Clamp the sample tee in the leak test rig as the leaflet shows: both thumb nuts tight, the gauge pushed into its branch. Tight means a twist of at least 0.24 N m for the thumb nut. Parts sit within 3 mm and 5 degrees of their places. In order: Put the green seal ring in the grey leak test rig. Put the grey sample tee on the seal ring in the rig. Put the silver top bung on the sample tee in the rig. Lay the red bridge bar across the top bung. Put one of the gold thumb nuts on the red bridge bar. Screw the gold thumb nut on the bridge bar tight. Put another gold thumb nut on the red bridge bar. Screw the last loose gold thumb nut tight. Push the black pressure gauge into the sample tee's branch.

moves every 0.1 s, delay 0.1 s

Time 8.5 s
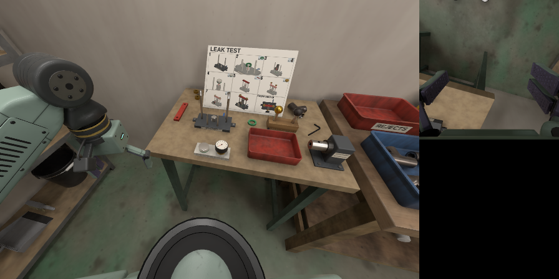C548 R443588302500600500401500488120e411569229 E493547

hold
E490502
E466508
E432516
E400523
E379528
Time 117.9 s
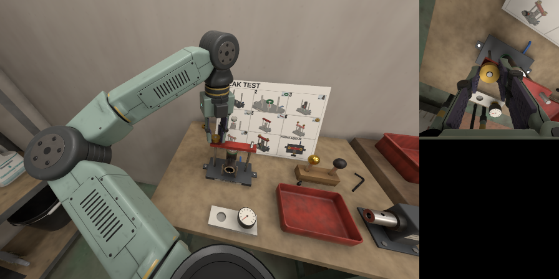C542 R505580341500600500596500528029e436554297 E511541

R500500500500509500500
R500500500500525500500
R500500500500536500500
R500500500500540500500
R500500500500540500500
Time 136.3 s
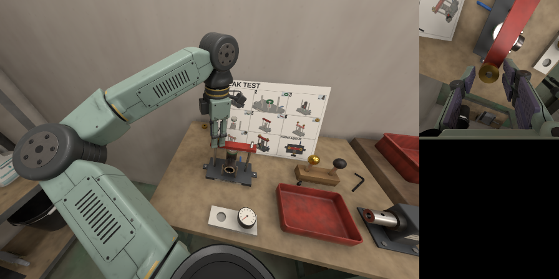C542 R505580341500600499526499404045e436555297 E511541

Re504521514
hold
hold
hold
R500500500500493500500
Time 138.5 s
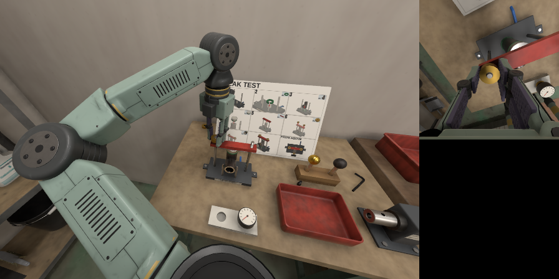C542 R506580341500600500582500442029e435551295 E511541

hold
R500500500
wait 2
R500500500500506499500
R500500500500521500500
R501500500500535500500
R501500500500540500500
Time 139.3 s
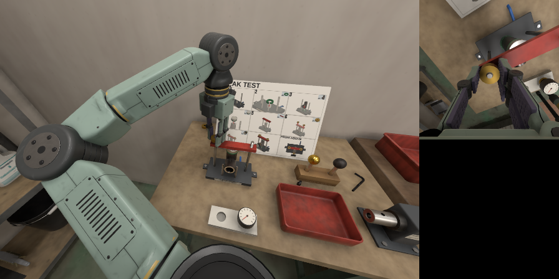C542 R505580342500600500573500432029e435553296 E511541

R500500500500540500500
R500500500500540500500
R500500500500541500500
R500500500500541500500
R500500500500540500500
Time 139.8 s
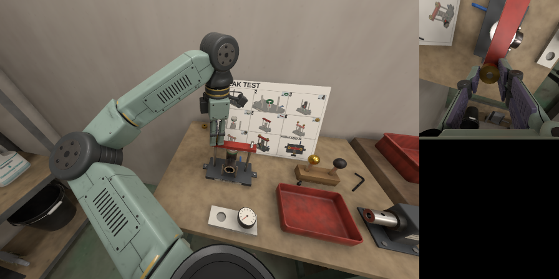C542 R506580342500600500507500400029e437562301 E511541

R500500500500540500500
R499500500500541500500
R499500500500540500500
R500500500500541501500
R500500500500541501500
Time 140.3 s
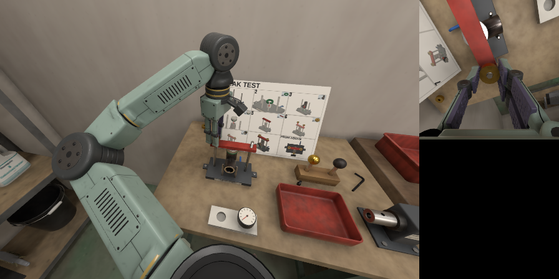C542 R506581342500600500438500422029e437562302 E511541

R500500500500540500500
R500500500500540500500
R499500500500540501500
R500500500500541501500
R500500500500541500500
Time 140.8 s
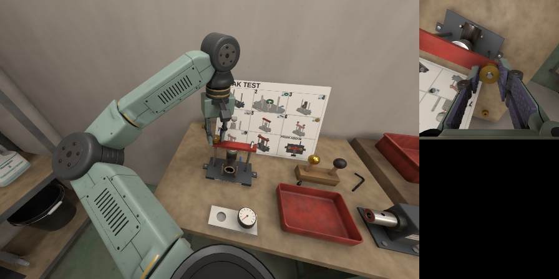C542 R506581341499600500401499485029e437562302 E511541

R500500500500541500500
R500500500500541501500
R500500500500535501500
R500499500500519500500
hold
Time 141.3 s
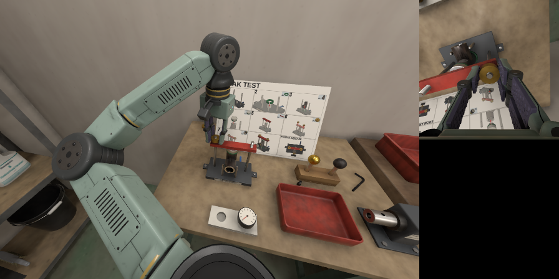C542 R506581341500600500415499553029e437562302 E511541

hold
R500500500500500500516
hold
hold
hold
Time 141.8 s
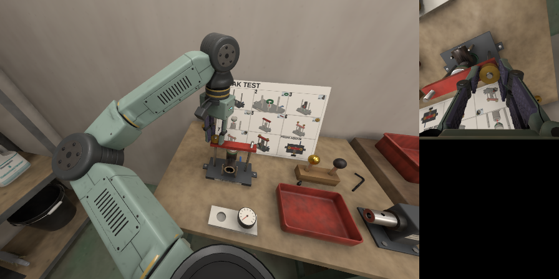C542 R506581341500600500418500558033e437562302 E511541

hold
hold
hold
R500500500500491500500
R500500500500468500500
R500500500500448500500
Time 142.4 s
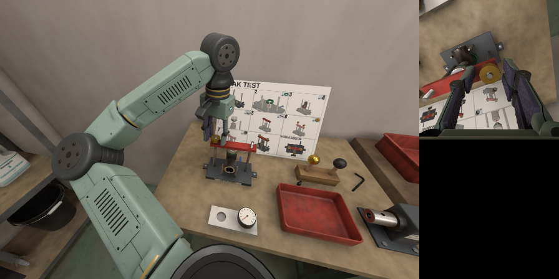C542 R506581341500600500416500554045e437562301 E511541

R499499500500440500500
R499500500500439499500
R500500500500440499500
R500500500500438500500
R500499500500439500500
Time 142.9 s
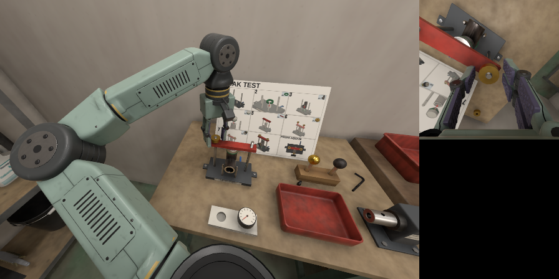C542 R506581341500600500411500455045e435550293 E511541

R500500500500500500500
hold
hold
hold
hold
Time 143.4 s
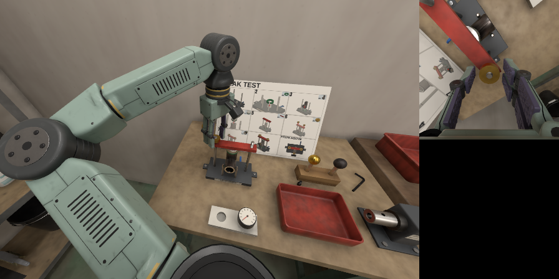C542 R506581341500600500423500436045e436547292 E511541

hold
hold
hold
hold
Re500510507
Re500520513
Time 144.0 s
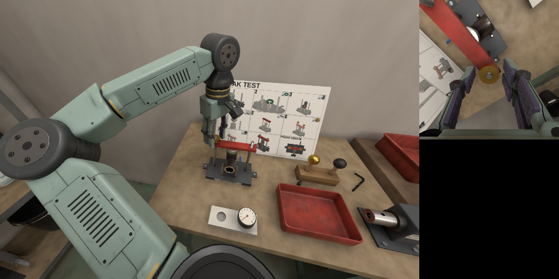C542 R506581341499600500423499436045e435548292 E511541

Re501523515
hold
hold
hold
R500500500500496500500
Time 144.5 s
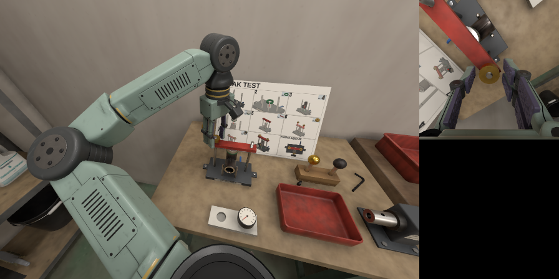C542 R506581341500600500423500436045e436555297 E511541

R500500500500478500500
R500500500500457500500
R500500500500446500500
R500500500500446500500
R499499500500445500500
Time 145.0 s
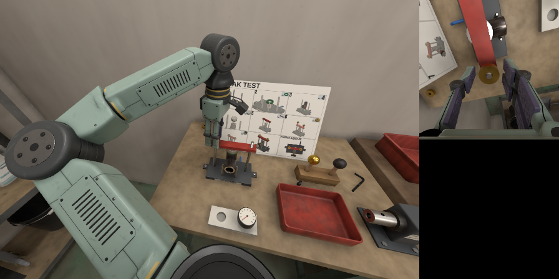C542 R506581341499600499466499406045e435548293 E511541

R500500500500500500500
hold
hold
hold
hold
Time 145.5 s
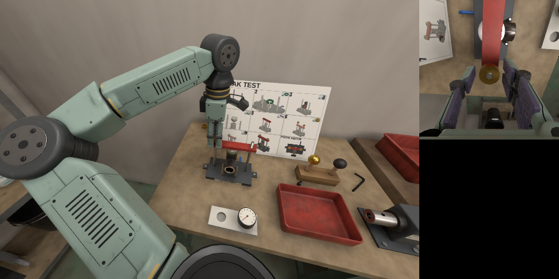C542 R506581341500600499485499401045e436546291 E511541

hold
hold
hold
hold
Re499513508
Re500526517
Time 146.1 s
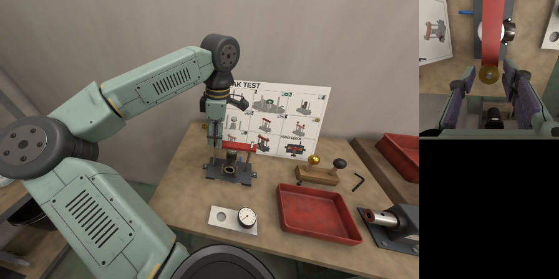C542 R506581341499600499485499401045e436546292 E511541

Re501533521
Re504530520
Re504521514
hold
hold
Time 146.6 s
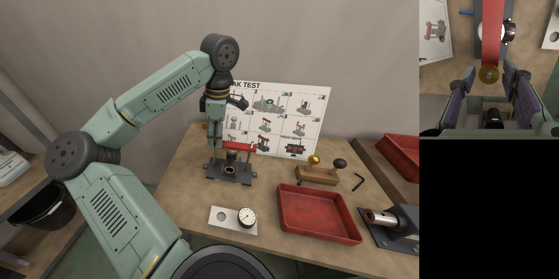C542 R506581341500600499485499401045e436560300 E511541

R500500500500499500500
R500500500500483500500
R500500500500459500500
R500500499500444500500
R499500499500440500500
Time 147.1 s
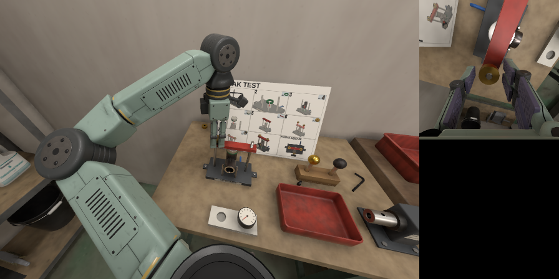C542 R506581341500600499523499403045e436557298 E511541

R499500500500440499500
R500500500500458499500
R500499500500481500500
R500500501500496500500
R500500501
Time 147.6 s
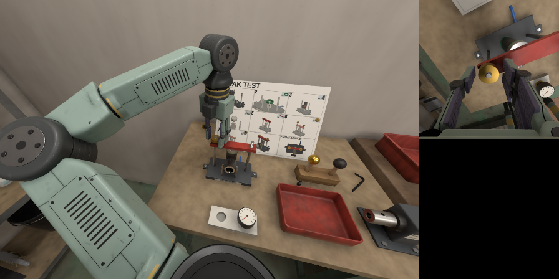C542 R506581341500600499582499443045e435546291 E511541

hold
hold
R500500500500500500460
R500500500500500500460
R500500500500500500460
R500500500500500500461
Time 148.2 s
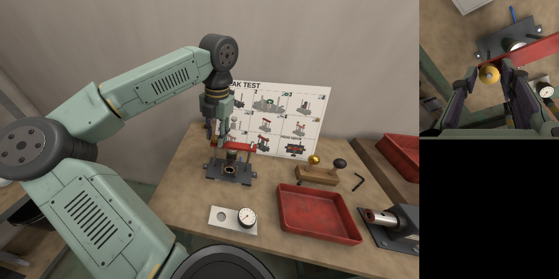C542 R506581341501600499582499442036e435546291 E511541

hold
hold
hold
hold
R500500500
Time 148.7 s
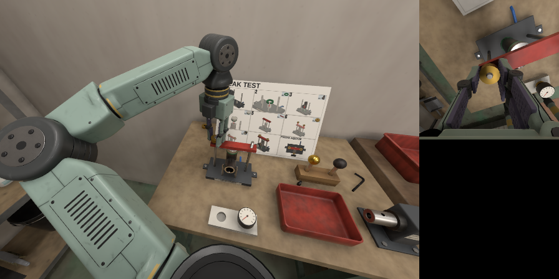C542 R505581342501600499582499442029e435546291 E511541

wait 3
R500500500500505500500
R500500500500520500500
R500500500500534500500
R501500500500540500500
R500500500500541500500
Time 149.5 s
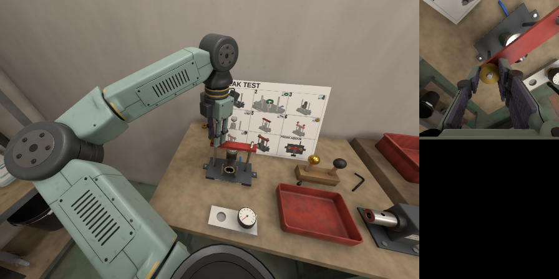C542 R505581342500600499558499418029e435550293 E511541

R500500500500541500500
R500500500500541500500
R500500500500540500500
R500500500500540500500
R500500500500540500500
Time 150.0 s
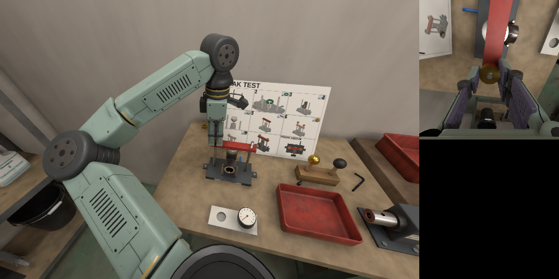C542 R506581342500600499487499401029e436559300 E511541

R500500500500541500500
R500500500500541500500
R500500500500541500500
R500500500500540500500
R500500500500540500500
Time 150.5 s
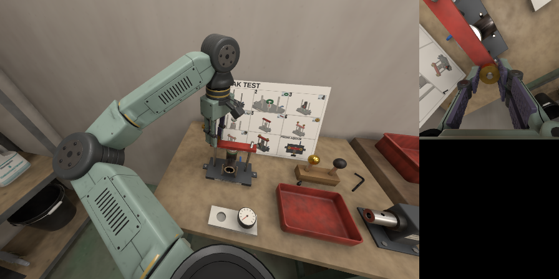C542 R506581342499600500423499436029e437562302 E511541

R500500500500541500500
R500500500501541500500
R500500500501540500500
R500500500500541500500
R500500500500540500500
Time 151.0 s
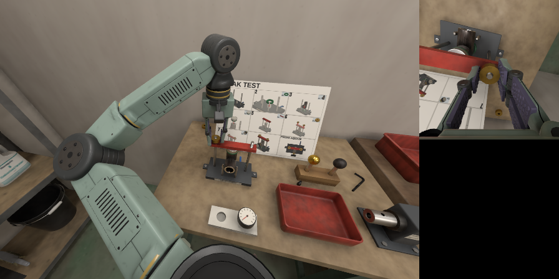C542 R506581341499600501401499514029e437563302 E511541

R500500500500540500500
R500500500500535501500
R500500500500521500500
hold
hold
